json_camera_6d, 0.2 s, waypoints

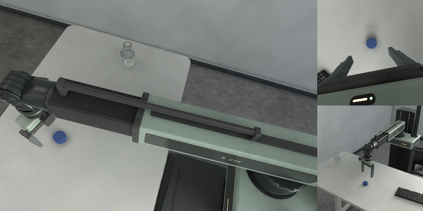R -371 82 743, -11 49 86, 48 -74 48, 110. Camera 854, 11 -49 -86
{"arm": {"position": [-0.371, 0.082, 0.743], "rotation": [-0.873, -0.464, 0.152, 0.476, -0.738, 0.478], "gripper": 0.110}}

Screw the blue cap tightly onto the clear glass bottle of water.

{"arm": {"position": [-0.375, 0.096, 0.767], "rotation": [-0.873, -0.464, 0.152, 0.476, -0.739, 0.477], "gripper": 0.110}}
